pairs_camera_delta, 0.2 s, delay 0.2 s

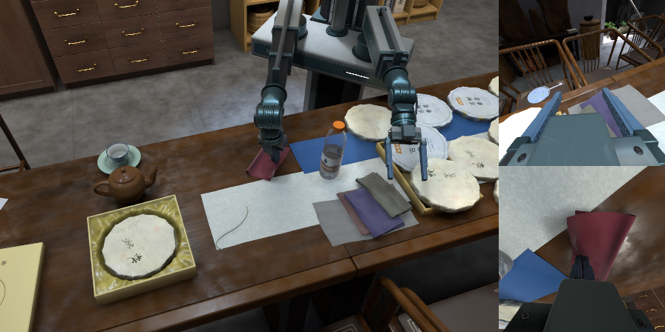R 85 -25 1349, 12 46 88, -91 -31 29, 2. L 432 26 1129, -5 95 -30, -100 -4 4, 80. Camera 982, 0 -69 -73

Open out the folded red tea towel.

R: position x=+5 y=+2 z=-2 rotation rx=-0.1 ry=+0.0 rz=+0.1 grip=-2 | L: position x=+0 y=+0 z=+0 rotation rx=-0.1 ry=+0.0 rz=+0.0
